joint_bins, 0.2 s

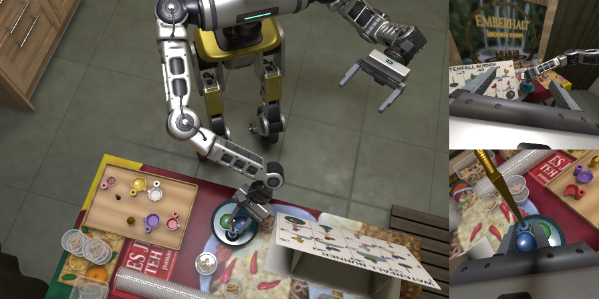R joints 70 12 -98 64 -143 91 119, 578 -180 818, 38 -60 -71, -85 -53 0, 34. L joints 6 41 21 130 -78 65 -36, 398 200 1128, 52 -84 -13, -85 -51 -13, 110. Torso joints 413. Camera 821 -287 2070, -36 10 -93, 26 97 0

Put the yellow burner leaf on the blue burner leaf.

137 145 122 167 139 147 147 80 128 128 128 128 128 128 128 255 128
